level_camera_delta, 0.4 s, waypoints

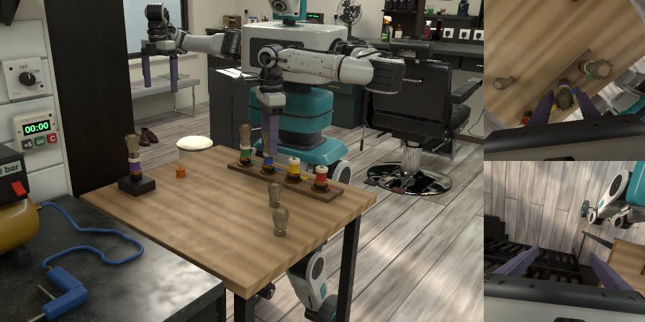R -295 362 1635, 0 100 0, 80 0 -61, 128. L 80 447 1229, 0 100 0, -25 0 97, 54. Base. Camera 542, 0 37 93, 100 0 0

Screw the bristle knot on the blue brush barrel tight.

R500500500 L500500500500401500500
